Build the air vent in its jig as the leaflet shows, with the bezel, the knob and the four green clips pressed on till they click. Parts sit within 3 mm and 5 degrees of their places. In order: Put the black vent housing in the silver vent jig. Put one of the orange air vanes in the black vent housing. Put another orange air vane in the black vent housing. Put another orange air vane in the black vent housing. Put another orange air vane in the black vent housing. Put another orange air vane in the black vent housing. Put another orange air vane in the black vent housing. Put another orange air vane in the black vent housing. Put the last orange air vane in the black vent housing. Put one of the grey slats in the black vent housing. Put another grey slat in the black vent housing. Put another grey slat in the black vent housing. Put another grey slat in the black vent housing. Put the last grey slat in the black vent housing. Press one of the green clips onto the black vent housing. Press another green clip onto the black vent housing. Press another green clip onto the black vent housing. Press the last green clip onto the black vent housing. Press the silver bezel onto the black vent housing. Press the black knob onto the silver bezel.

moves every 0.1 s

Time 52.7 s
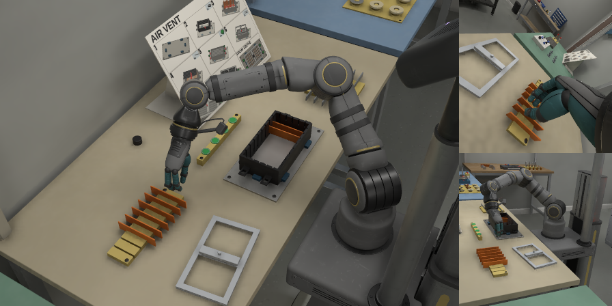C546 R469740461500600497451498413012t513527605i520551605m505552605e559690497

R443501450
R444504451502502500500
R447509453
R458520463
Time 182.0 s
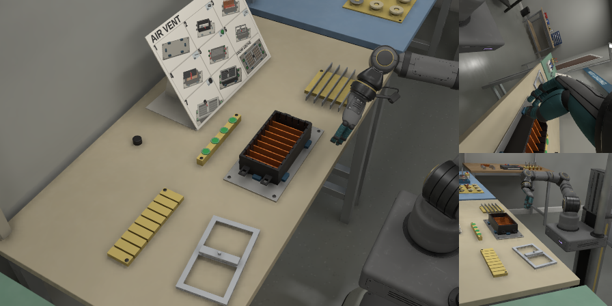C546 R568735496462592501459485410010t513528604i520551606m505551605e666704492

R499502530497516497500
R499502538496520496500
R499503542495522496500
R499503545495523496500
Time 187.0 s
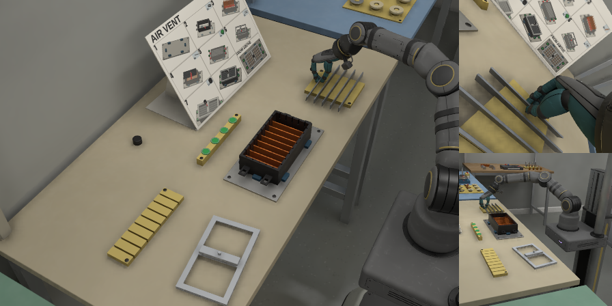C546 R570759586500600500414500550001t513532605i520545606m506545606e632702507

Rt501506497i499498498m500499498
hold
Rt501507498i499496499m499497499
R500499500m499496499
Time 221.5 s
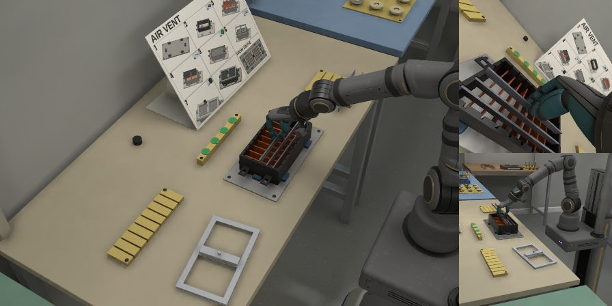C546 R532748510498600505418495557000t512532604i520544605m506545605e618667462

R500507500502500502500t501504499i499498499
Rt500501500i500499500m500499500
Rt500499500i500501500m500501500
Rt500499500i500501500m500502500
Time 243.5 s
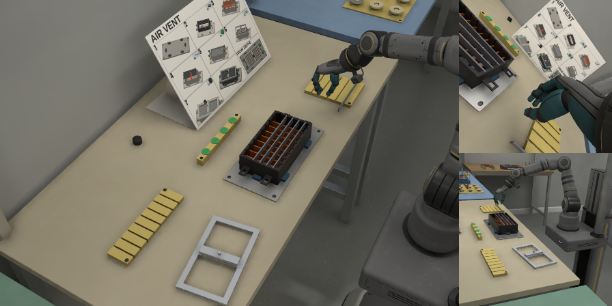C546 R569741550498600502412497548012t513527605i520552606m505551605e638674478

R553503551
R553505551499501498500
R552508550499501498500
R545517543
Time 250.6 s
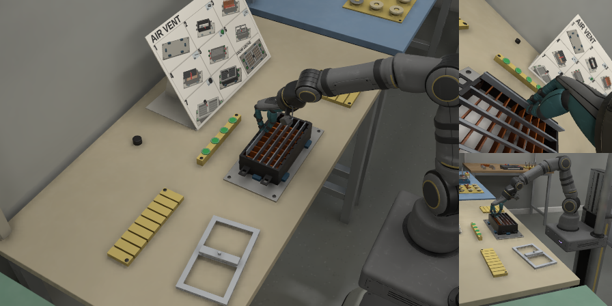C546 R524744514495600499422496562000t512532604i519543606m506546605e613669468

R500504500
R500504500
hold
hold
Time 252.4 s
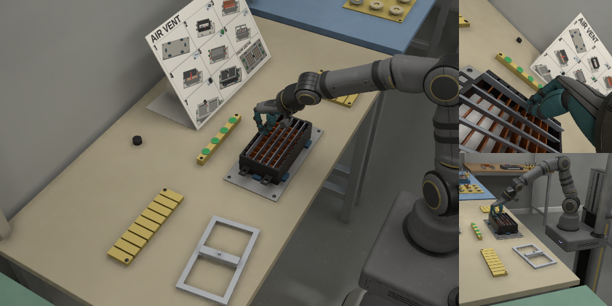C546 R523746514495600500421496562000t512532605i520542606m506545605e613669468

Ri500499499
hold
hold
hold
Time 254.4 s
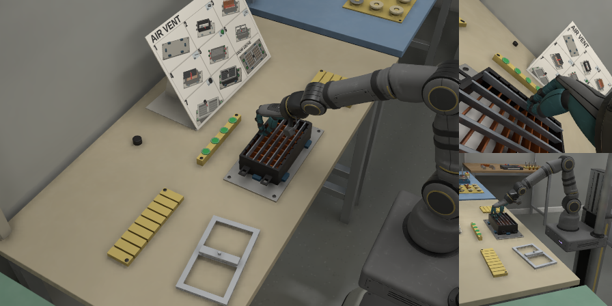C546 R523748514486599508422484561000t513536604i520541605m505543605e610668460

R501501500505501507500
R501501499505501507500i499498499m500497499
R500501499504500506500
R500500499503500505500
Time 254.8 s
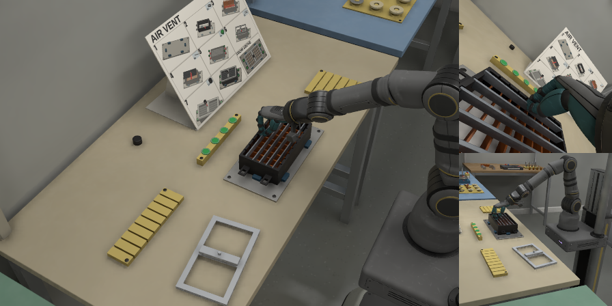C546 R523748514479597513424475560000t512536604i519541605m505543605e609667456

R501499500503500504500t500502499i500499499m500498499
Rt501500500i500499500m500500499
R501499500t500499500i500501501m500501500
R501499500t500498500i500502500m500502500
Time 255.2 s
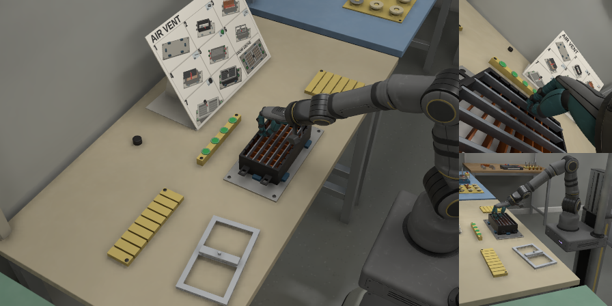C546 R524748514476596516425472560000t512534604i520543606m505545605e608668453

Rt500498500i500502500m500502500
Rt500497500i500505501m500503500
Rt500496500i501509500m500504500
R500500501i501507500
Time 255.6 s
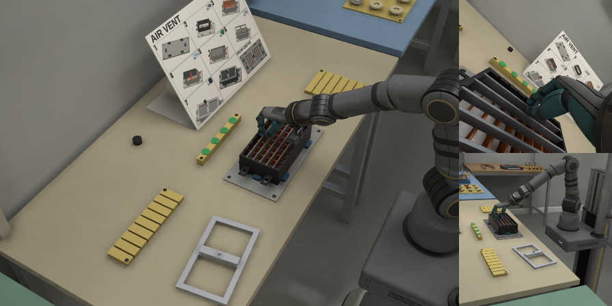C546 R524748514476596516425472560004t512531604i520546606m505549605e608667452

Ri501506499
Ri500503500
R500495501i500503500
R500488501
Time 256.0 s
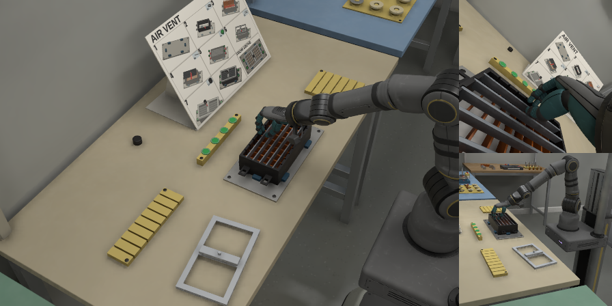C546 R524747514476596516425472560007t512530604i520549605m505550605e608667452

R495483500t501494500i500508500m500505500
R487484498499499498500t501488500i500511500m500511500
R480488497498498497500t500487500i500512500m500513500
R476491497498497496500i500507500m500509500
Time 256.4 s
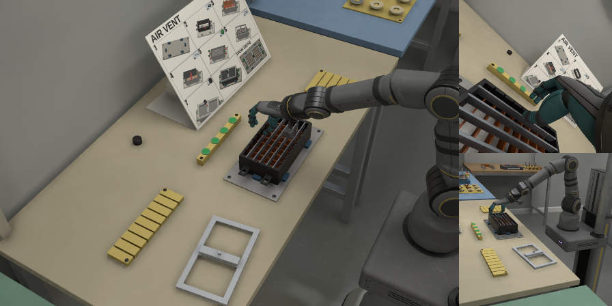C546 R520743513478597515424474559030t513519604i520561605m505561605e610667454

R471493495497496496500
R457495492496495494500t500498500
R442497490495494491500e462518524
R431499488494493490500e451527527
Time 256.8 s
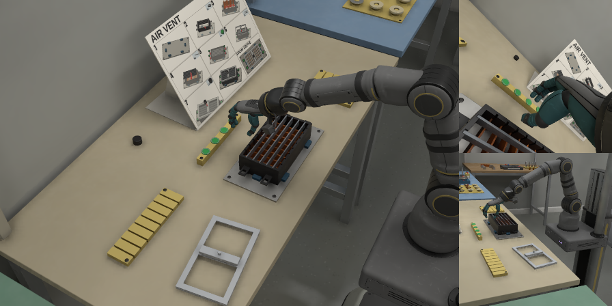C546 R506741511485598510419483556035t512516604i520563605m505563605e603670459

R428503488494493489500
R437514489494494491500
R449527491495495493500
R468535494497497496500
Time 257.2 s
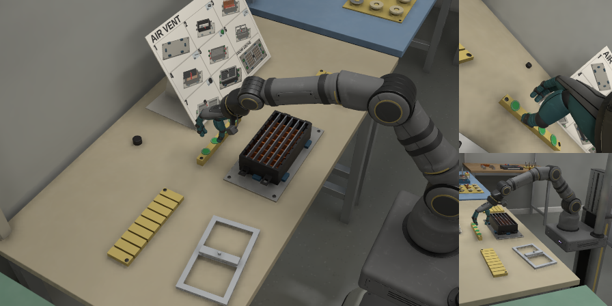C546 R488744508495600503415494552035t512516604i520563605m505563605e586681468

R484537497
R494531499
R498523500
R500514501
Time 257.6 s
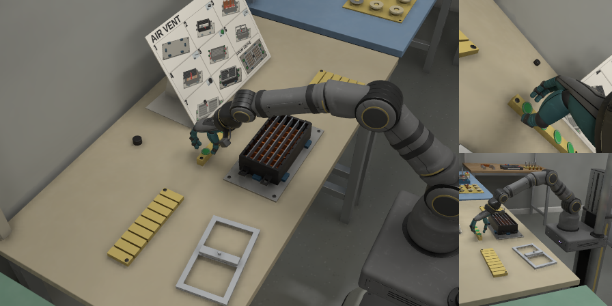C546 R484755507496600502414496551035t512516604i520563605m505563605e581687469

hold
hold
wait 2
R500500500
R501502500
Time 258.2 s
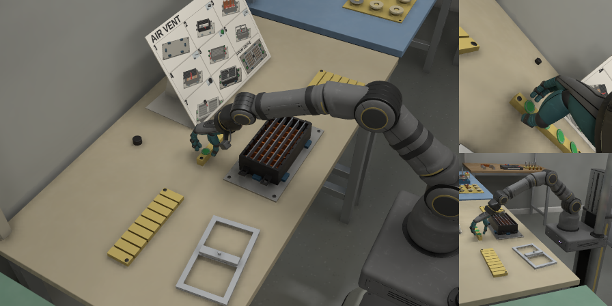C546 R484757507496600502414496551035t512516604i520563605m505563605e580687469

R502503500500499500500t500503500i500498500m500497500
Rt500505500i500496500m500495500
R501501501i500496500m500495500
Rt500504500i500496500m500495500
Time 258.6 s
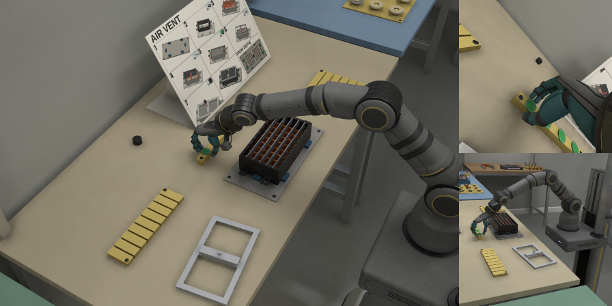C546 R485758507496600502413496550027t512519604i520560605m505559605e580687469

Rt500504500i500496500m500495500
Rt500504500i500496500m500495500
Rt500504500i500496500m500495500
Rt500499500i500498500m500500499
Rt500503499m500498499
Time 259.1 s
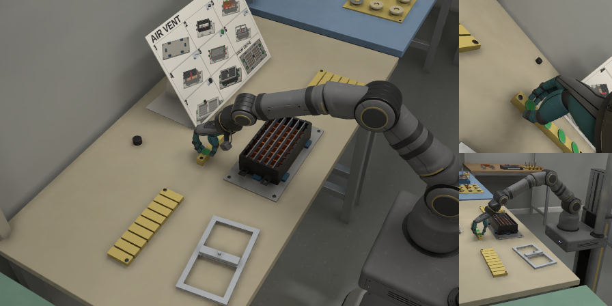C546 R485758507496600502413496550020t513522605i520555605m505555606e580687469

Rt501504499
Rt501505499m500496499
hold
Rt500504499
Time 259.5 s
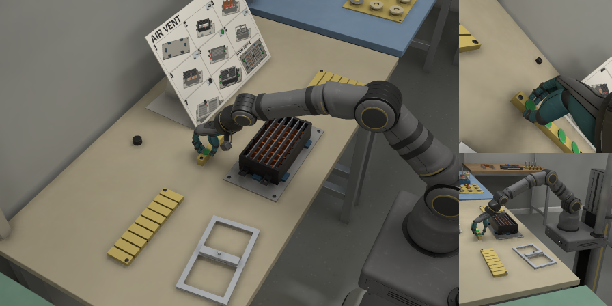C546 R485758507496600502413496550019t513523604i520556605m506555605e580687469

Ri500498499
R501499500
R501493500
R501485500
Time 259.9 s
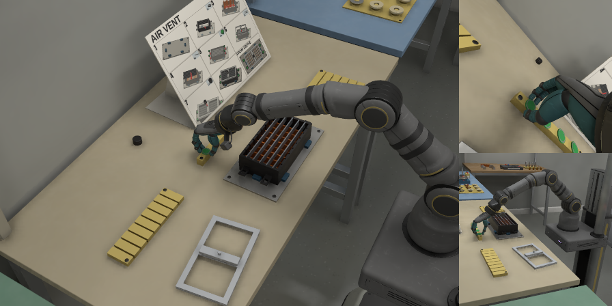C546 R485757507496600502413496550019t513523604i520556605m506555606e581687469

R500473500
R502464499
R513460491
R526462480
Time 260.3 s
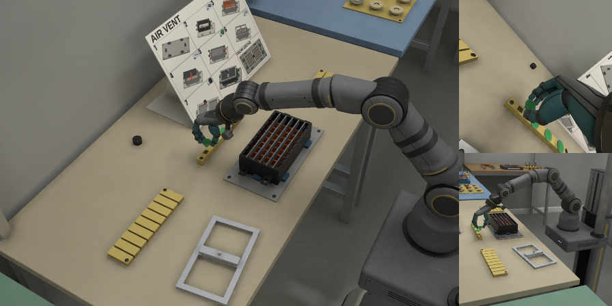C546 R486746506496600502413495550019t513523604i520555605m506554605e583684468

R540473468
R549485461
R554496458499500499500
R553503460
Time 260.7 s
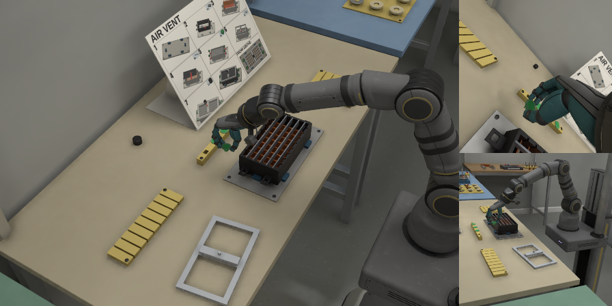C546 R501741494496600502413495550019t513523604i520555605m506554605e596673460

R541515470
R526525480
R513528490
R506522496
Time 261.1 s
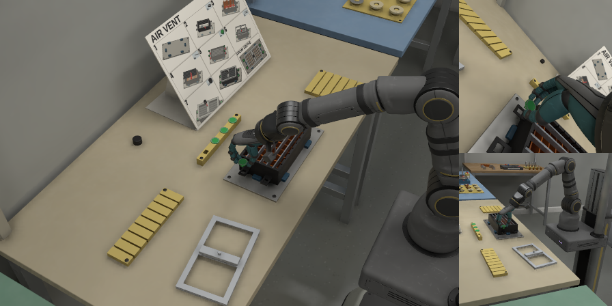C546 R509748487496600502413496550019t513523604i520555605m506554605e604669455

R502514499
R501508500
R500504501
hold
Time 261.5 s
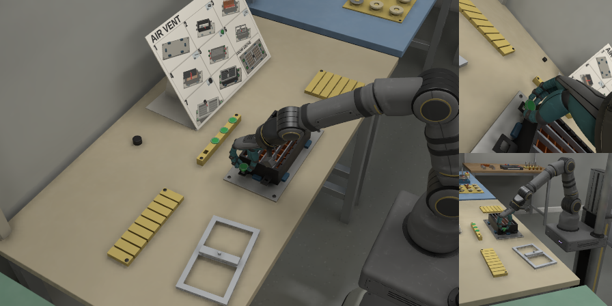C546 R510751487497600501413496550019t513523604i520555605m506554605e603669456

R500501501
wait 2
R500501501
R500502502
R501503502
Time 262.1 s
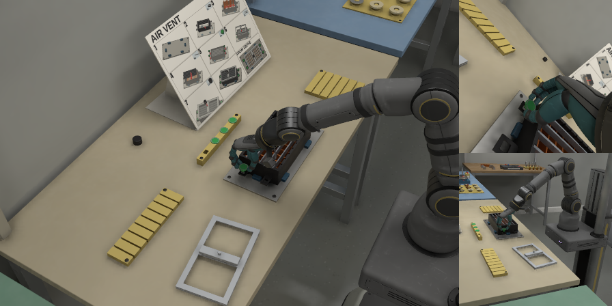C546 R510751487497600501413496550019t513523604i520555605m506554605e602670456

R501503501
R500502501
R500502501
hold
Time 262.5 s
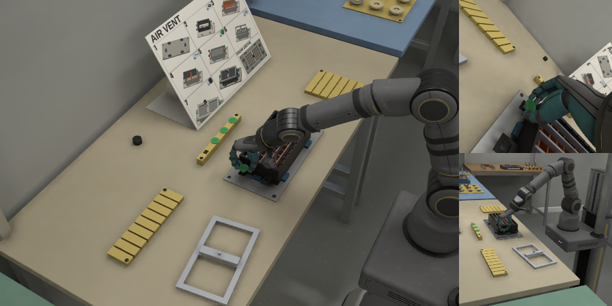C546 R510752487497600501413496550019t513523604i520555605m506554605e602670456

R500502501500501500500
hold
hold
hold
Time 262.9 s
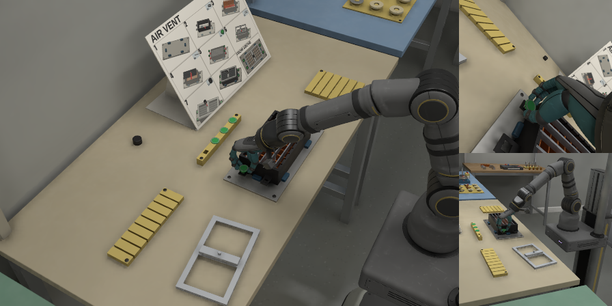C546 R510753487497600502414496551019t513523604i520555605m506554605e602670456

R500500501
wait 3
R500500500t500502500i500499500m500499500
R500501500t501500500i500499500m500499500
Rt500499500i500501500m500501500
Rt500498500i500502500m500502500
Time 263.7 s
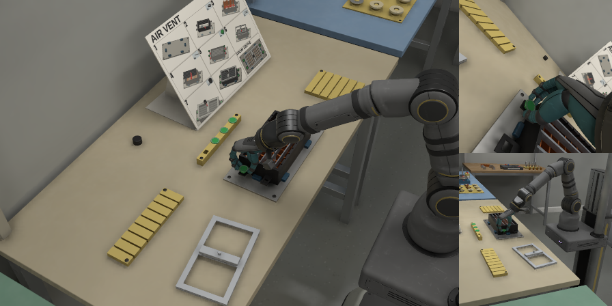C546 R510753487497600502414496551021t513521604i520556605m506555606e601670456

Rt500498500i500503500m500503500
hold
Rm500503500
hold
hold
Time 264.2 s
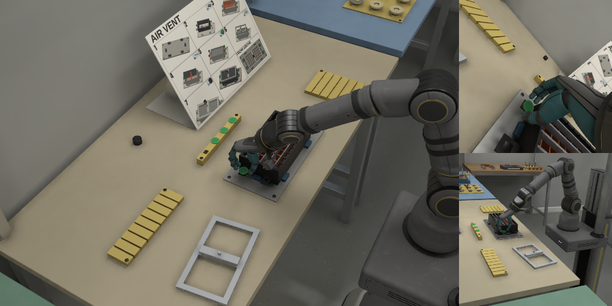C546 R510753487497600502414496551026t513520604i521558605m506559606e601670456

hold
R500499501499500499500
R500497500499499497500
R500496500498499496500t500505500i499496500m500494499
R500495499
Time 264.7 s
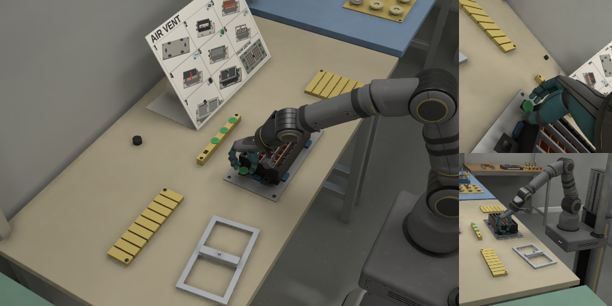C546 R510753487499600501413499550025t513521604i520558605m506558606e601670456

Rt500505500i500496500m500494500
Rt500504500i500496500m500495500
R500500501t500504500i500496500m500495500
R500502501t500504500i500496500m500495500
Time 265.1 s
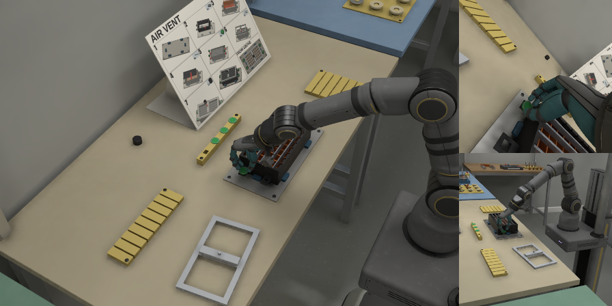C546 R510752487500600500413500550012t513526604i520552605m506551605e601670456

R500504501t500504500i500496500m500496500
R500505501t500501500i500499500m500499500
Rt500505499i500498500m500497499
R500503500t499502500i500498500m500499500
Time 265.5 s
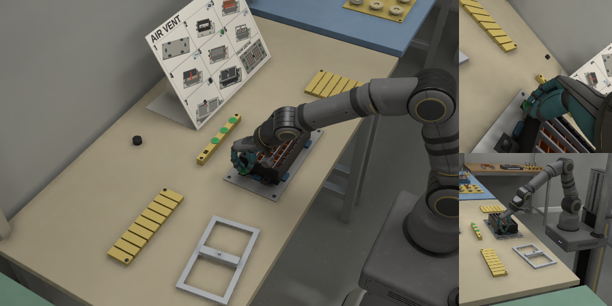C546 R510753487500600500413500550006t513529604i520549605m506547605e601670457

R501501500t500502500i500499500m500499500
R500499500t500506498i499497499m499498499
R500498500t500504498i499499499m500499499
R500498501t500497499i500504500m500505500
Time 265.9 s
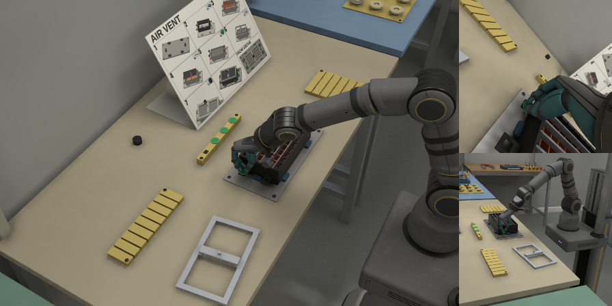C546 R510753487500600500413500550000t513534603i519547605m505545604e601670457

Rt500488501i501510501m500512501
Rt500486502i501511501m500513501
Rt500490501
hold
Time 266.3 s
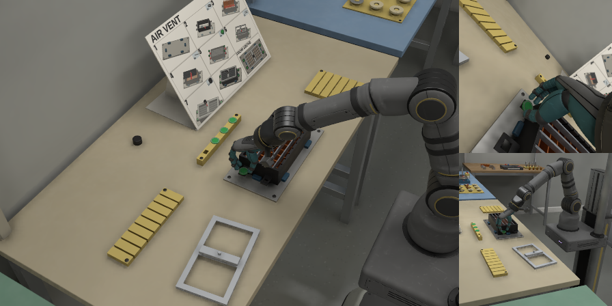C546 R510753487500600500413500550024t513522605i520558606m505558605e601670457

hold
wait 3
R500501500
R500505500
R500507500
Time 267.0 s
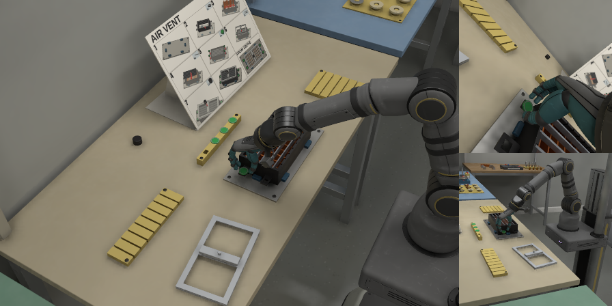C546 R510753487500600500413500550027t513520604i520559606m505559605e601670457

R500507501
R500505501
hold
hold
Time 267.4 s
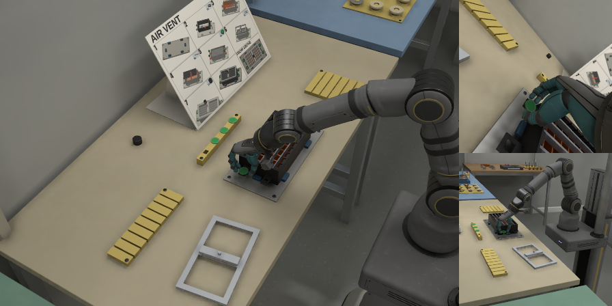C546 R510755487500600500413500550027t513520604i520559606m505559605e600671457

hold
Rt500505500i500494500m500495500
hold
Rt500505500i500494500m500495500
Rt500501500i499498500m500499500
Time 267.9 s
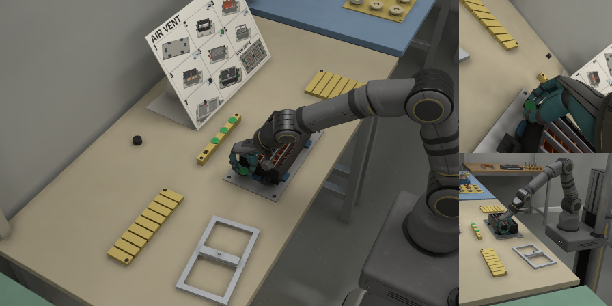C546 R510755487500600500413500550019t513523605i520554606m505555605e600671457

Rt500505499i499496499m500498499
Rt501509497i499494498m500496498
Rt501511497i499493498m500495498
Ri499494498
hold
R501498501
hold
hold
R501498500
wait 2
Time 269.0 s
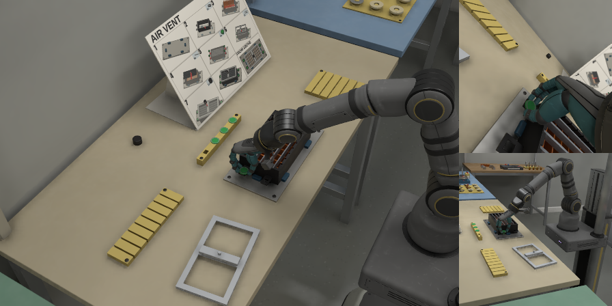C546 R510755487500600500413500550018t513524604i520554606m506555605e600671457

hold
Rt500507498i499495499m500496499
R500500501t500502500i500498500m500499500
Rt500499500i500501500m500501500
R500498501t500499500i500501500
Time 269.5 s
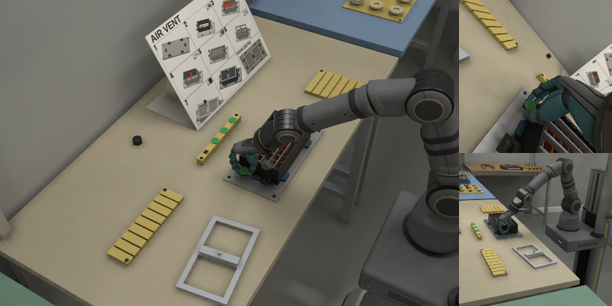C546 R510755487500600500413500550021t513522605i521556606m506556606e600671457

R500492500t500498500i500502500m500502500
R500483501t500501500i500499500m500499500
R499471502t500498500i500503500m500502500
R496463507t500494500i500507500m500506500
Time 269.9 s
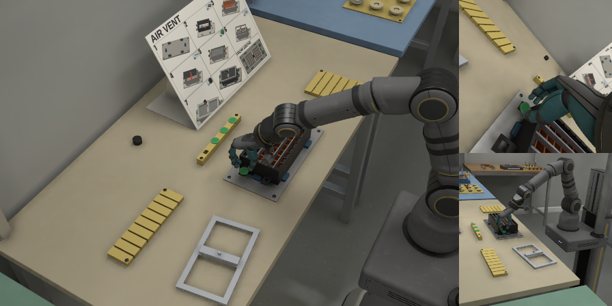C546 R510749487500600500413500550024t513521605i521558606m506558606e602670456

R487466522501500501500i499507499
R477476537
R469487549501500502500t500498500
R466495555501500502500
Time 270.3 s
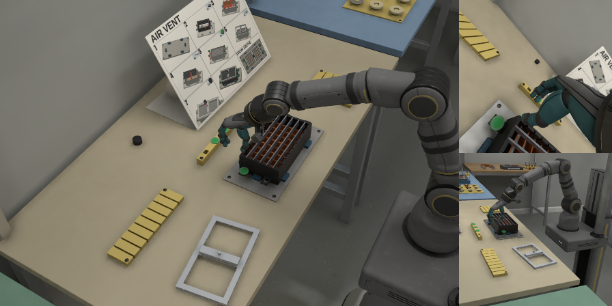C546 R502741498499600501413499550034t513516605i520563605m506563606e599672460

R465500556
R466506555502500503500
R473518544
R481530532
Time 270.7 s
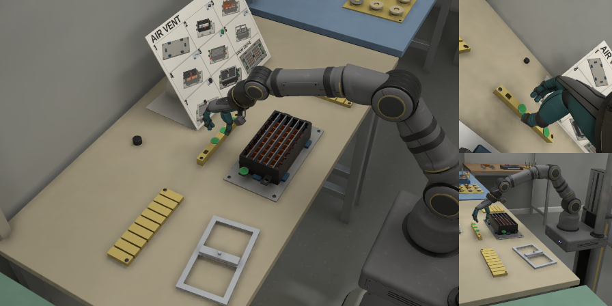C546 R493744514498600502413497550035t512516605i520563605m506563606e589680470

R490536518
R495535509
R499527503
R500520501
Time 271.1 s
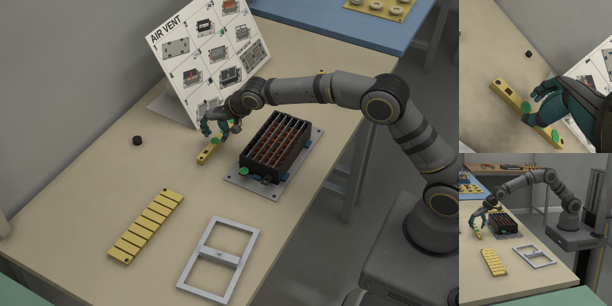C546 R491754517497600502413496550035t512516605i520563605m506563606e584686473

R500512500
R500506500
R500502500
hold
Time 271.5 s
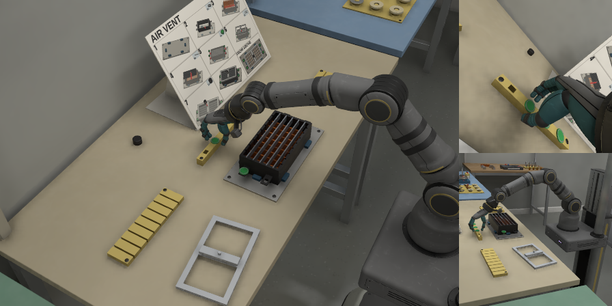C546 R491757517497600502413496550035t512516605i520563605m506563606e584686473

hold
R500502501
R500503501499501501500t500503500i500498500m500496500
R500503501t500506500i500496500m500494500
Ri500496500m500494500
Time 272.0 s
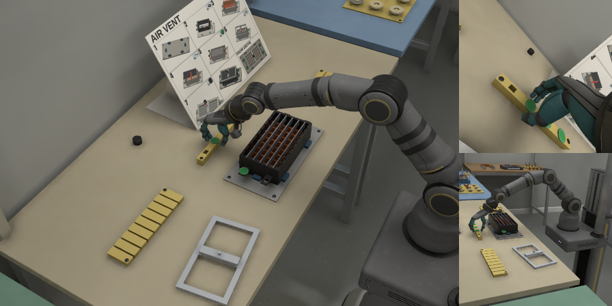C546 R491758517496600502414496550030t513518605i520562605m506560606e583687473

R501501501500500500500t500505500i500496500m500494500
Rt500504500i500496500m500494500
Rt500504500i500496500m500496499
R500500500t500499500i500496500m500499499
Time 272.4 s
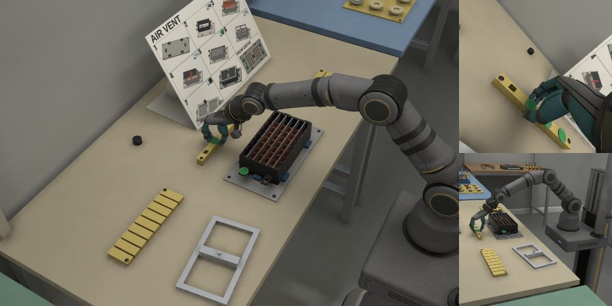C546 R491758518496600502414495550020t513523605i520557605m506555606e583687473

Rt500501500i501500500m500497499
Rt500505499i500499500m499495499
hold
R501499500
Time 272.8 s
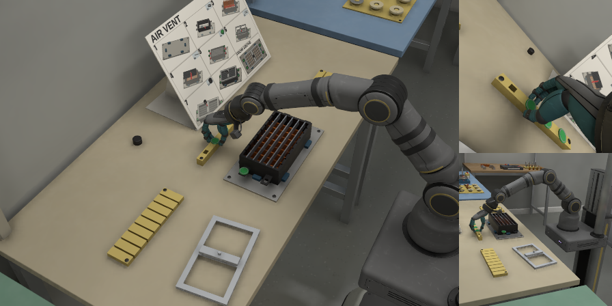C546 R491758518496600502414496550020t513523605i520556605m505555606e583687473

R501493500
R501486500i500498499
R500475500
R502466499
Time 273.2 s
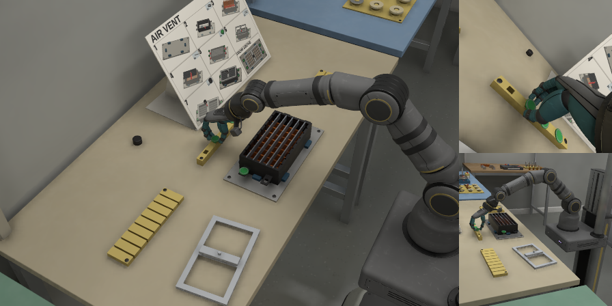C546 R491755517496600502414496550019t513523605i520556605m505554606e584686473

R509460491
R518460481
R530470467
R538483457
